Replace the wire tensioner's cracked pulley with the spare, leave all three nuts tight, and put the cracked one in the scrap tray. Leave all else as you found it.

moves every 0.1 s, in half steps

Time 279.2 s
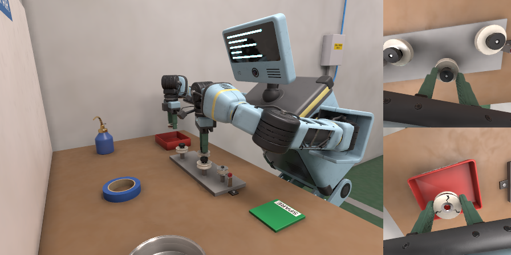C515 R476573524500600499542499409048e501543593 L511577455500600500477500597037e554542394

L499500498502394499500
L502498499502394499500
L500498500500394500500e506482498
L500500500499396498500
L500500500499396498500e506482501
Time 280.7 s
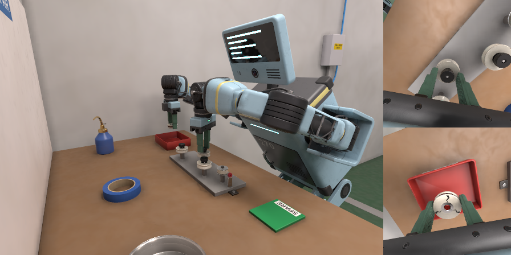C515 R476573524500600499542499409048e501543593 L510577455500600501445501416037e558530394

L499500498500500500463
hold
L500500500
hold
hold
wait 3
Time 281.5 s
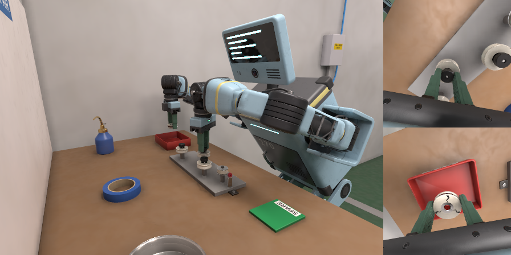C515 R476572524501600499542499409048e501543593 L510577455500600501445501416023e558530394

L500500500500506500500
L500500500500512500500
L500500500500516500500
L500500500500516500500
L500500500500516500500
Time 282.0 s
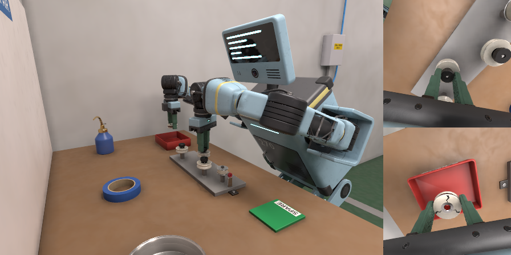C515 R476573524501600499542499409048e501543593 L510577455500600501437501422023e558531394

L500500500500516500500
L500500500500514500500
L502500499500510500500
L502500499500508500500
L502500499500508500500
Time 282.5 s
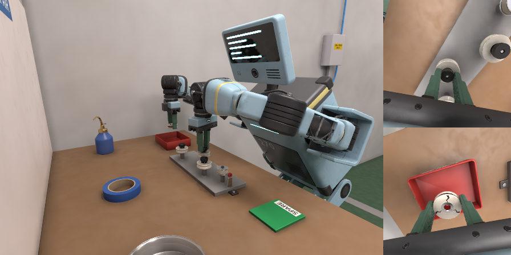C515 R476573524501600499542499409048e501543593 L510577455500600501431501427023e557532394

L502500499500508500500
L500500500500508500500
hold
L500500500500506500500
L500500500500508500500
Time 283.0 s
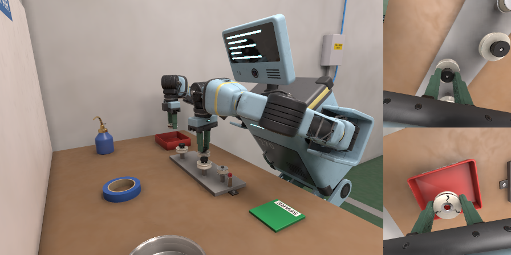C515 R476573524501600499542499409048e501543593 L510577455500600501429501430024e557532394

L500500500500508500500
L500500500500508500500
L500500500500508500500
L500500500500512500500
L500500500500516500500
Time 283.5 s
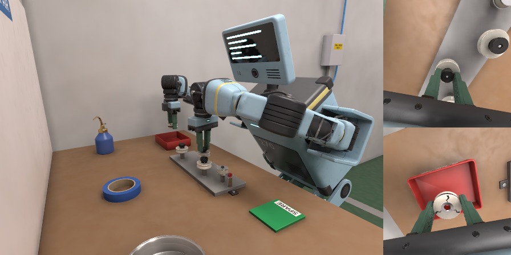C515 R476573524501600499542499409048e501543593 L510577455500600501425501434024e557532394

L500500500500516500500e503494501
L500500500500516500500
L500500500500516500500
L500500500500514500500
hold
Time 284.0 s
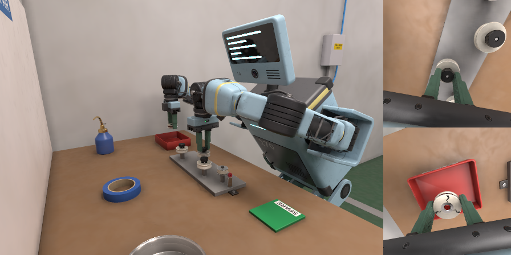C515 R476572524501600499542499409048e501544593 L510577455500600501416500445024e557532394

L500502500500504500500
hold
hold
hold
L500500500500508500500
L500500500500512500500
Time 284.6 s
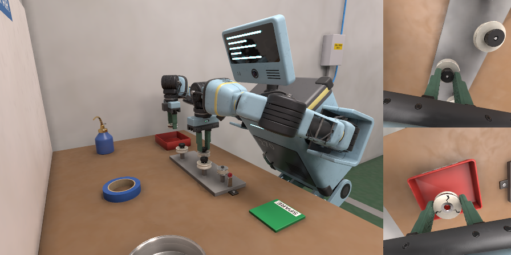C515 R476573524501600499542499409048e501544593 L510577455500600501415500448024e557532394

L500500500500514500500
L502500499500516500500
L502500499500514500500
L500500500500514500500
L500500500500516500500
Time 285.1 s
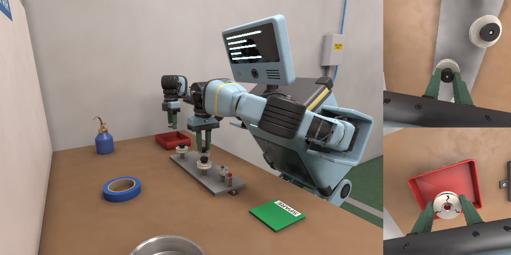C515 R476573524501600499542499409048e501544593 L510577455500600501409500458023e557533394

L500500500500516500500
L500500500500516500500
L500500500500516500500
hold
hold
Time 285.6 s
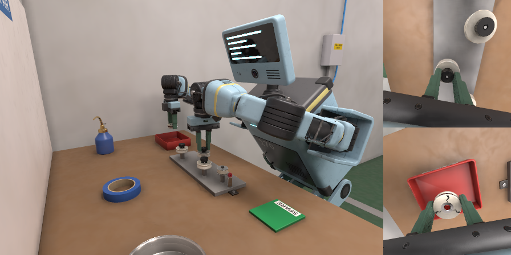C515 R476572524501600499542499409048e501544593 L510577455500600501405500468023e557534394

hold
hold
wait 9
L500500500500504500515
L500500500500504500514
hold
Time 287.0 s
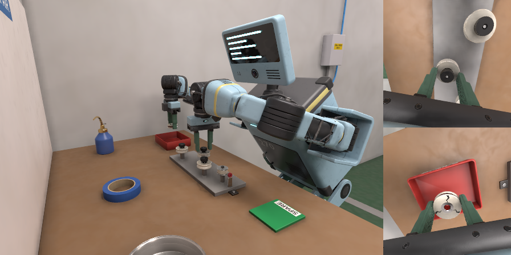C515 R476573524501600499542499409048e501544593 L510577455500600501405500470038e556534394

hold
hold
hold
L500490500500498500500
L500478500500496500500
L498476501498494501500
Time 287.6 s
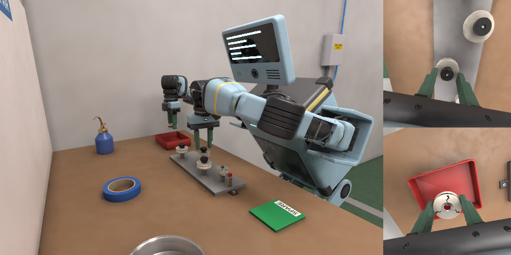C515 R476573524501600499542499409048e501544593 L510575455500600501405500469037e557533394

L496482501498492501500
L492486503500488500500
L486488507500484500500
L481492511500480500500
L477494513500478500500e491488523
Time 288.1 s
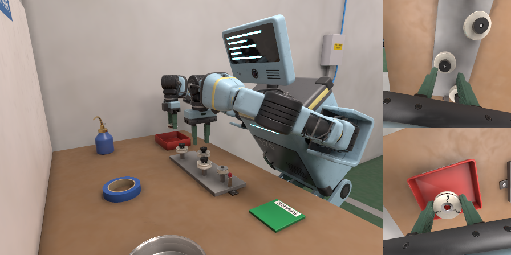C515 R476572524500600500542499409048e501544593 L507571457500600500410500457037e555531398

L477496513500478500500
L478498515500478500500
L480502513500476500500
L479500512500476500500
L479500512501478502500
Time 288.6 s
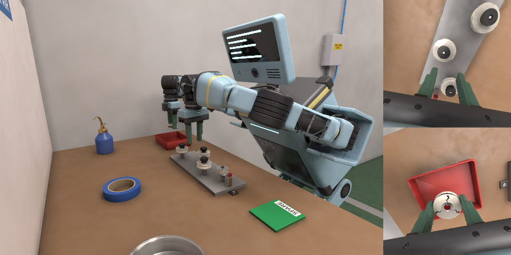C515 R476573524501600500542499409048e501543593 L502571460500600500420500440037e553529404

L478500515501478502500
L478498515500478500500
L480498513500478500500
L482500512500478500500
L480500513500478500500e495492525
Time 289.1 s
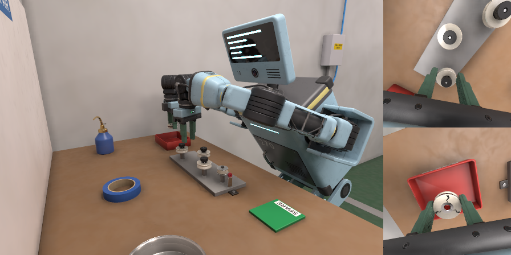C515 R476572524500600499542499409048e501543593 L495571464500600501437501423037e550529411

L479500512498478501500
L481502511498478501500
L481508511500478500500
L481512511500480500500
L487516509501486502500
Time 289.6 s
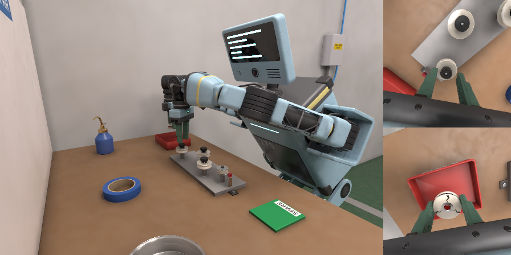C515 R476573524500600500542499409048e501543593 L490572467500600500453500412037e548529418

L493520504501492502500
L498522501
L500524500
L500516500
hold
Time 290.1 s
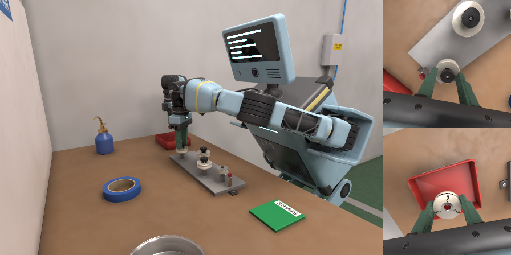C515 R476573524501600499542499409048e501543593 L489578468499600500457500409037e547532417

hold
L500500500500500500494
L499500498
hold
hold
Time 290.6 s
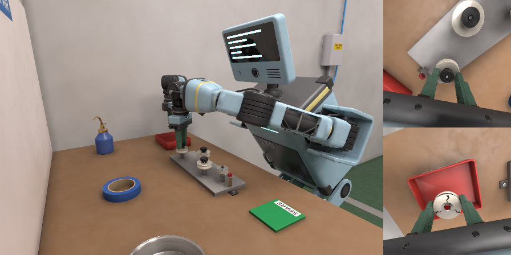C515 R476573524501600499542499409048e501543593 L489578468499600500457500409031e547532417

L500498500500500500469
hold
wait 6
L500498500500504500500
L500498500500508500500
L502498499500512500500
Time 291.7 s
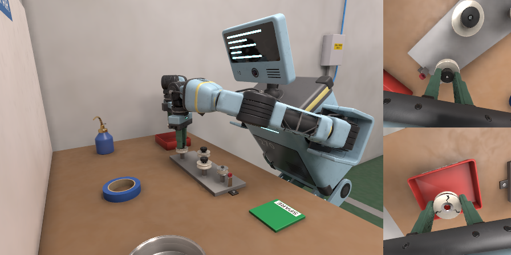C515 R476573524501600499542499409048e501543593 L489578468499600500456500410024e547532417

L500500500500498500500
hold
hold
hold
hold
L500500500500500500514
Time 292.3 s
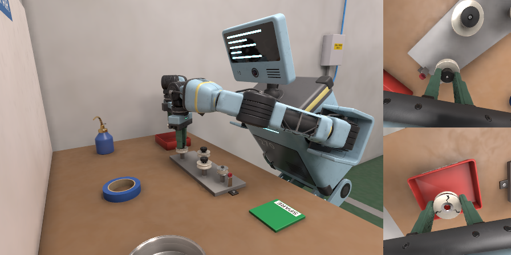C515 R476573524501600499542499409048e501543593 L489578468499600500456500410024e547533417

hold
hold
hold
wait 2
L500490500500498500500
L503480501
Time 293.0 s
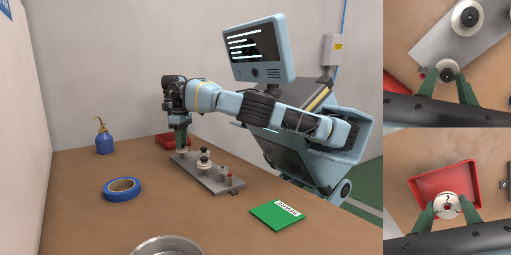C515 R476573524501600499542499409048e501543593 L489577468499600500457500410038e547532418

L502478499
L502478496499500498500
L509478484
L514482474
L518488466
